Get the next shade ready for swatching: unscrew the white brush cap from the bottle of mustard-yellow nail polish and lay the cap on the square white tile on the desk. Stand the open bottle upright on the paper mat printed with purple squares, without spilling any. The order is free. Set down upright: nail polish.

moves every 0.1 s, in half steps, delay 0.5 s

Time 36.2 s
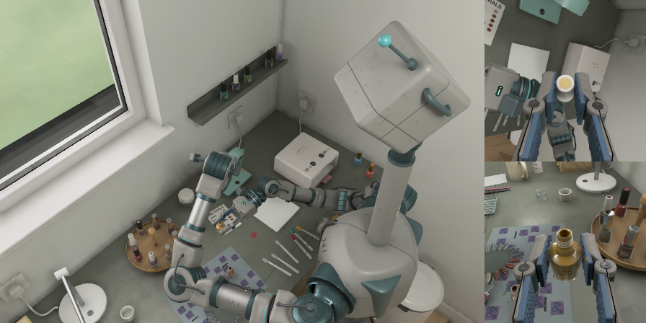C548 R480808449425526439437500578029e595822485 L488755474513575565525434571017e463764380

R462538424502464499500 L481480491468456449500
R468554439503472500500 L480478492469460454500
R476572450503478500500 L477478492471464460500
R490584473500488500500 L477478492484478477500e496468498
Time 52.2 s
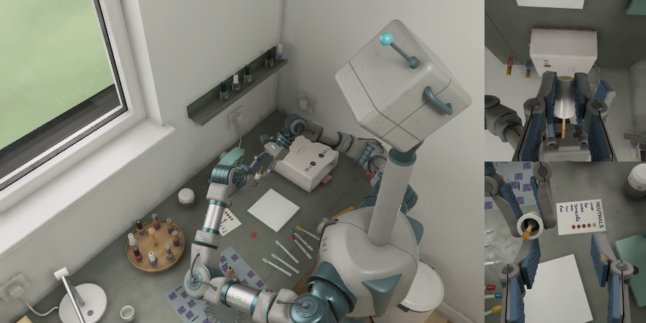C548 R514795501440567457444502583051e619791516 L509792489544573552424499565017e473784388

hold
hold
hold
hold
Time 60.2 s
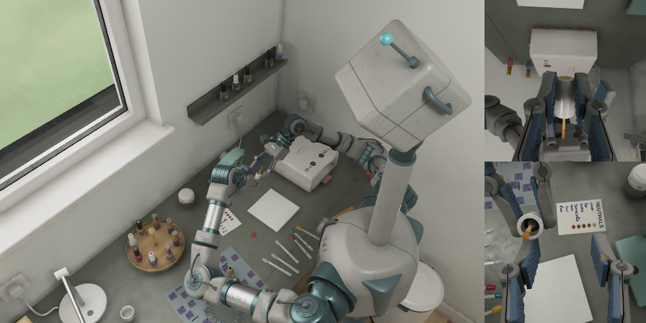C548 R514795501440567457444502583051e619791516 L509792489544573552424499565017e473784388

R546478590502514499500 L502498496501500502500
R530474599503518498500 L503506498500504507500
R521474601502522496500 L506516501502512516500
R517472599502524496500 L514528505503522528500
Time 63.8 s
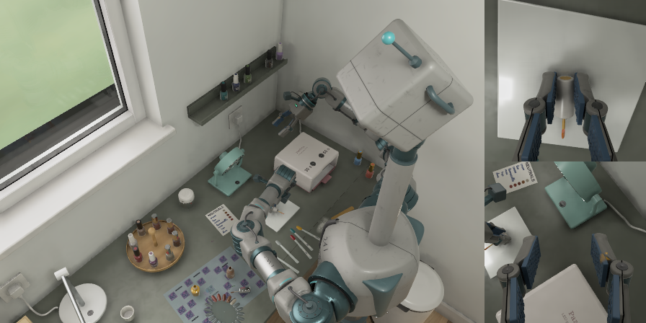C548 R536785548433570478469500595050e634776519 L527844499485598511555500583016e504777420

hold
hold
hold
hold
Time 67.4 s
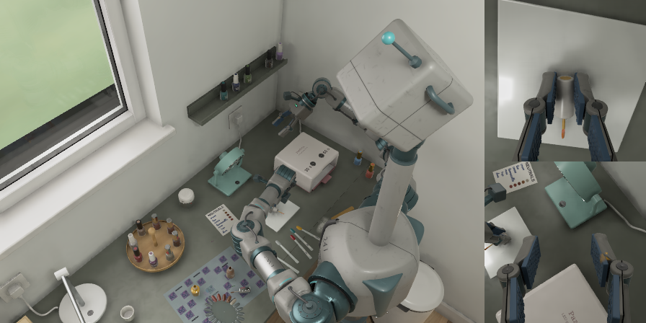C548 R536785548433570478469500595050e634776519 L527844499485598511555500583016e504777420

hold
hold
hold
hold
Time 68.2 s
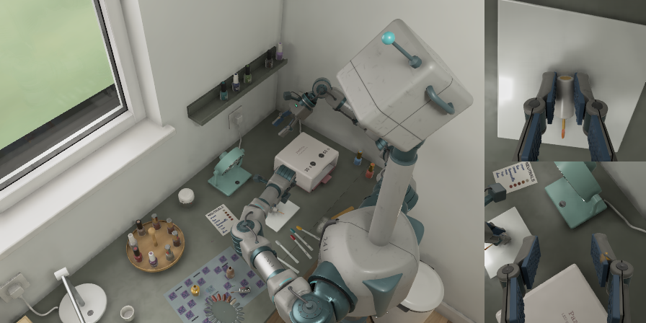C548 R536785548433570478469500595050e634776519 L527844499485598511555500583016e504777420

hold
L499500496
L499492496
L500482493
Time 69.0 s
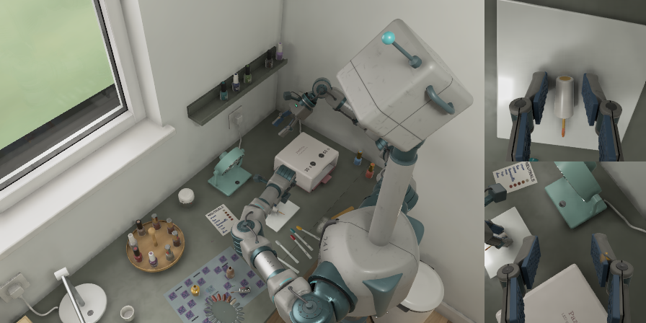C548 R536785548433570478469500595050e634776519 L527844499485598511556500583035e504777420

L500402456
L499406458
L499428468
L500454480
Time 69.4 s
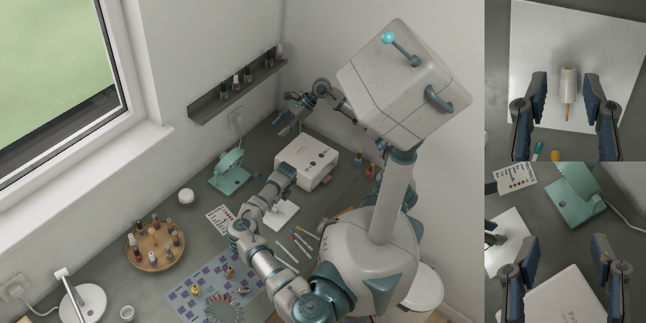C548 R536785548433570478469500595051e634776519 L527836497485598511555499583036e500773420

L502476489
L501490494
L499496496500498500500
hold
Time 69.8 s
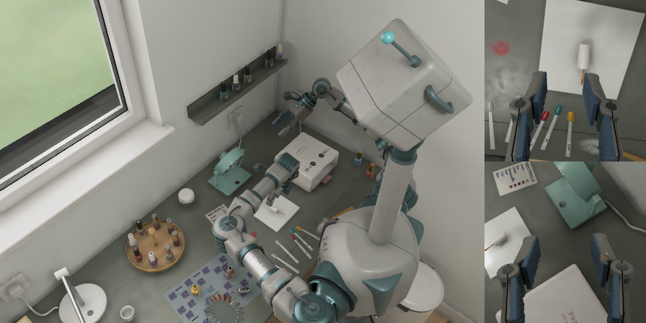C548 R536785548433570478469500595050e634776519 L527816489485598512556499583036e490764416

hold
hold
hold
hold
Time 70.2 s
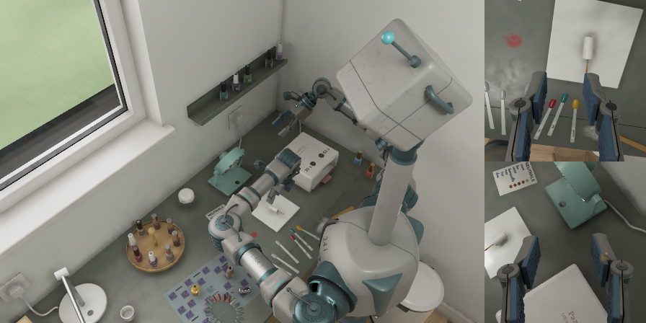C548 R536785548433570478469500595050e634776519 L527810486485598511556499583036e489761415

L499496496
hold
hold
hold
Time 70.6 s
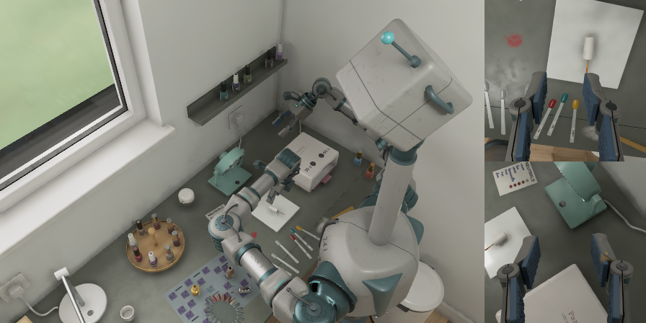C548 R536785548433570478469500595051e634776519 L527810486485598511555499584036e489761415

hold
hold
hold
hold
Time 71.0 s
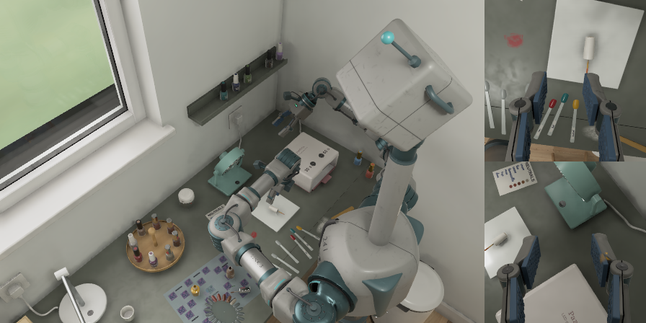C548 R536785548433570478469500595050e634776519 L527810486485598511555499584036e489761415

hold
hold
hold
hold
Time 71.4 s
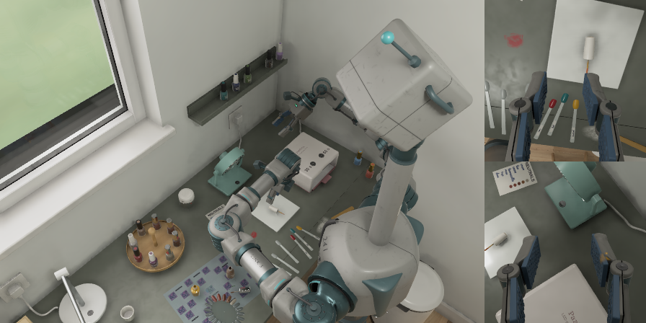C548 R536785548433570478469500595050e634776519 L527810486485598511555499584036e489761415

hold
hold
hold
hold
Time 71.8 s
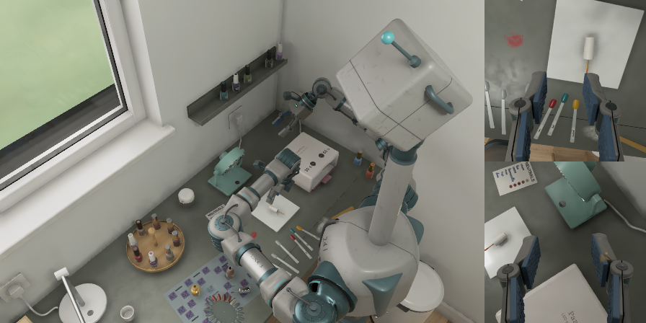C548 R536785548433570478469500595050e634776519 L527810486485598511555499584036e489761415

hold
hold
hold
hold
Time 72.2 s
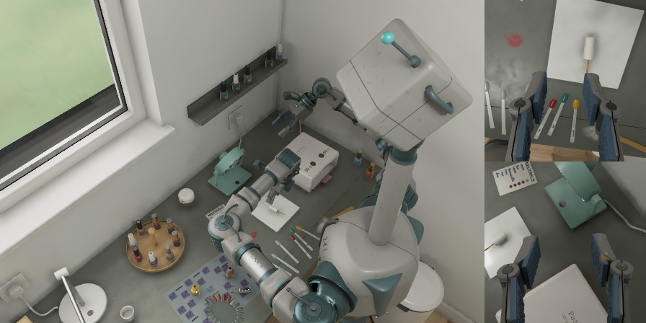C548 R536785548433570478469500595050e634776519 L527810486485598511555499584036e489761415

hold
hold
hold
hold
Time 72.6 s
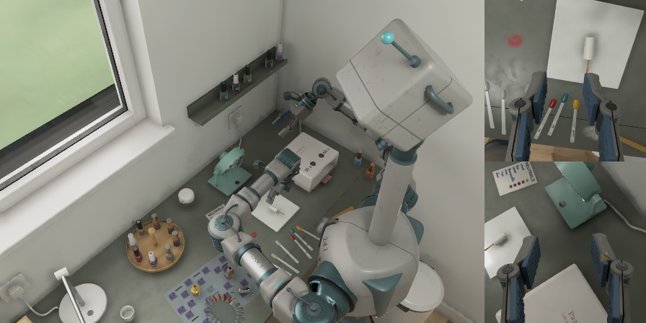C548 R536785548433570478469500595050e634776519 L527810486485598511555499584036e489761415

hold
hold
hold
hold
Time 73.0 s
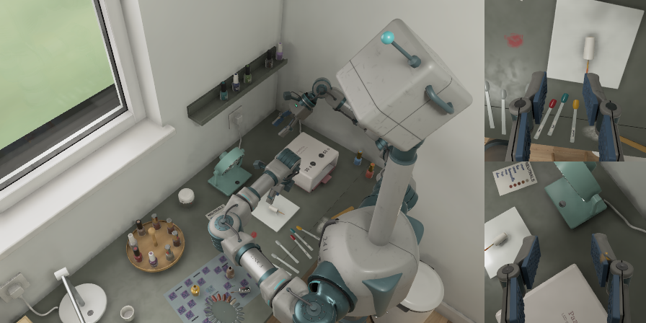C548 R536785548433570478469500595050e634776519 L527810486485598511555499584036e489761415

hold
hold
hold
hold
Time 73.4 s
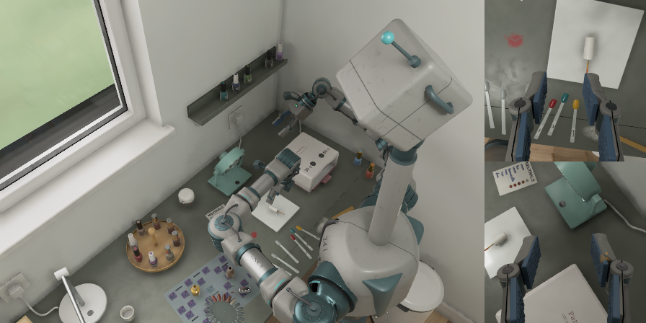C548 R536785548433570478469500595050e634776519 L527810486485598511555499584036e489761415

hold
hold
hold
hold
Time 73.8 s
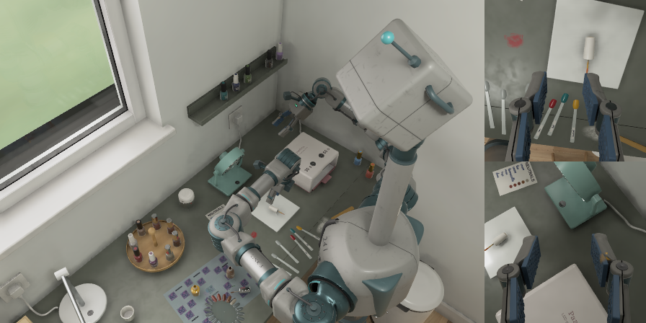C548 R536785548433570478469500595050e634776519 L527810486485598511555499584036e489761415

hold
hold
hold
hold
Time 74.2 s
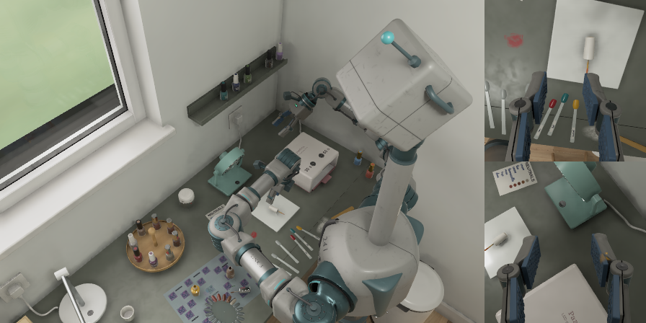C548 R536785548433570478469500595050e634776519 L527810486485598511555499584036e489761415

hold
hold
hold
hold
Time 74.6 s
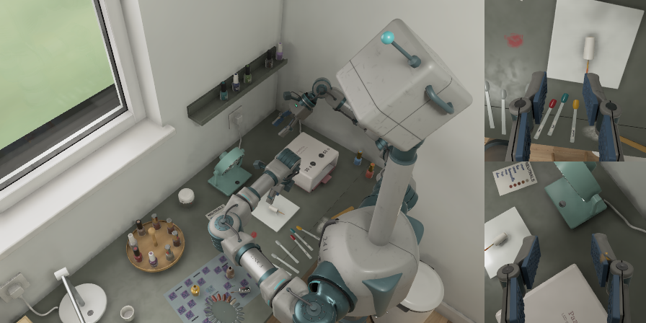C548 R536785548433570478469500595050e634776519 L527810486485598511555499584036e489761415

hold
hold
hold
hold
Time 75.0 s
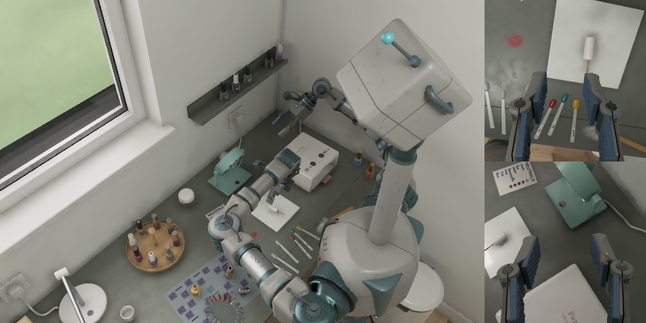C548 R536785548433570478469500595050e634776519 L527810486485598511555499584036e489761415

hold
hold
hold
hold
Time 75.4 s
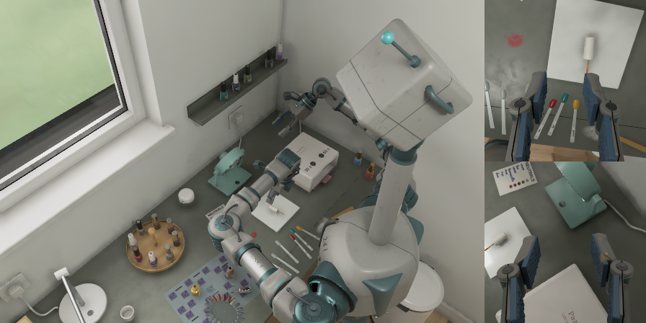C548 R536785548433570478469500595050e634776519 L527810486485598511555499584036e489761415

hold
hold
hold
hold
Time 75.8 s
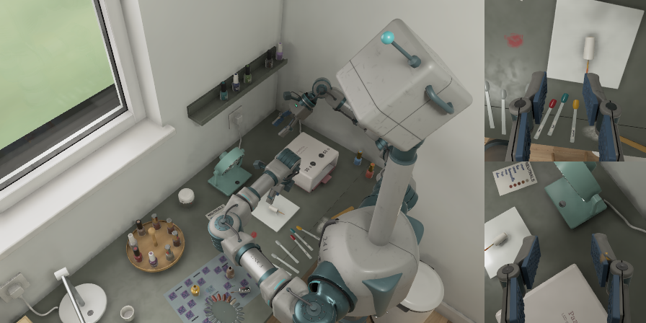C548 R536785548433570478469500595050e634776519 L527810486485598511555499584036e489761415

hold
hold
hold
hold
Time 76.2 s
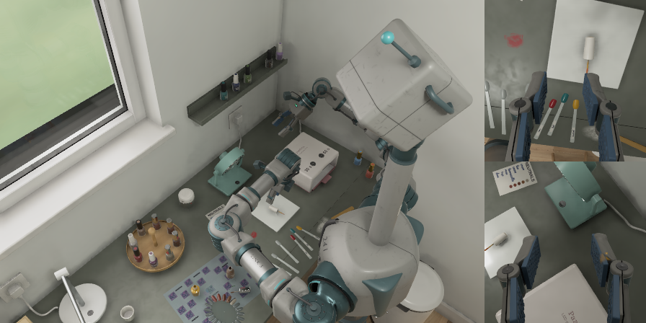C548 R536785548433570478469500595050e634776519 L527810486485598511555499584036e489761415

hold
hold
hold
hold
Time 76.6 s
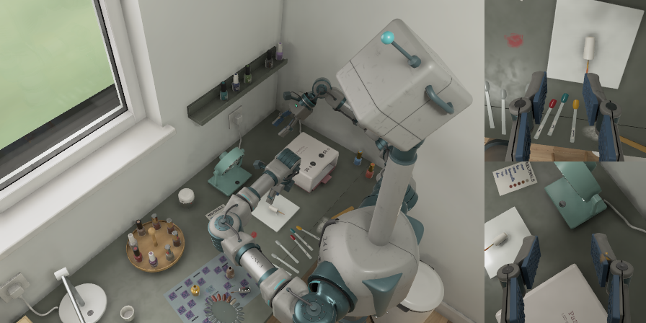C548 R536785548433570478469500595050e634776519 L527810486485598511555499584036e489761415

hold
hold
hold
hold
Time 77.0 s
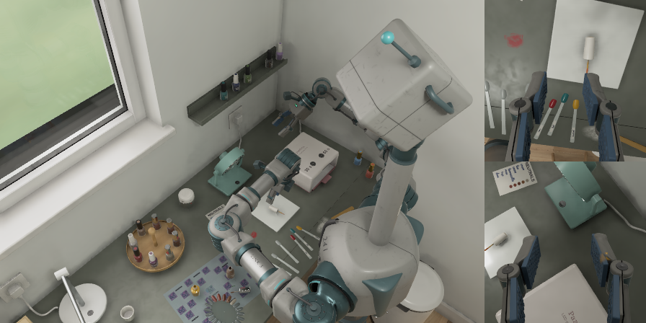C548 R536785548433570478469500595050e634776519 L527810486485598511555499584036e489761415

hold
hold
hold
hold
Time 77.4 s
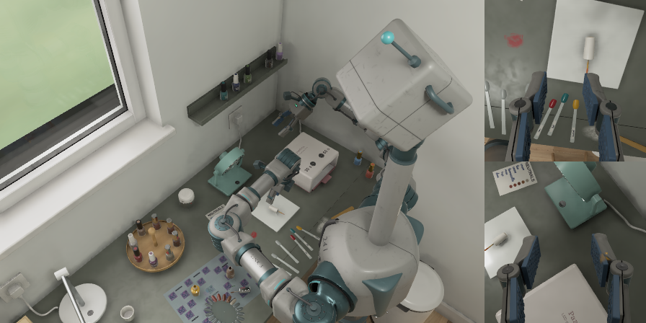C548 R536785548433570478469500595050e634776519 L527810486485598511555499584036e489761415

done
